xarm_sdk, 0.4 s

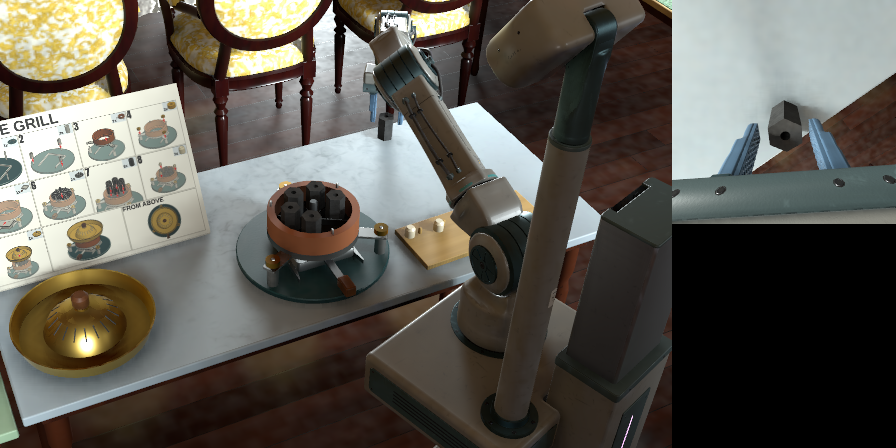R 647 -352 54, 0 -1 -100, 80 60 0, 50. Base. Camera -562 1066 1259, 53 -56 -63, -71 -71 3
arm.set_servo_cartesian([646.9, -352.0, 53.6, -179.9, 0.3, 126.8])
arm.set_gripper_position(390)
base.move(0.0, 0.0, 0.0)

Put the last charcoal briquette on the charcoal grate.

arm.set_servo_cartesian([646.4, -352.3, 54.0, -179.9, 0.3, 126.6])
arm.set_gripper_position(312)
